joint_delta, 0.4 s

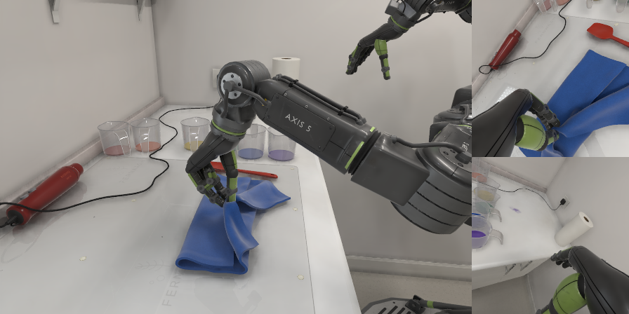R joints 144 9 -93 99 -73 87 -91, 355 62 1135, 0 0 -100, 100 0 0, 96, tips 15 -12 123, 21 106 124, 4 106 125, -13 107 122, -28 104 102. L joints 82 108 -61 88 88 -91 7, 260 644 974, -26 -12 -96, -85 -43 29, 1, tips 13 -35 125, 23 -49 125, 7 -51 125, -10 -43 56, -22 -42 51. Torso joints 309. Camera -162 945 1281, 72 -56 -40, -61 -79 0

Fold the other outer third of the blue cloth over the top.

R500500500500500500500500 L522519498515538494412499t504477492i497509497m499509496r500500500l500500500
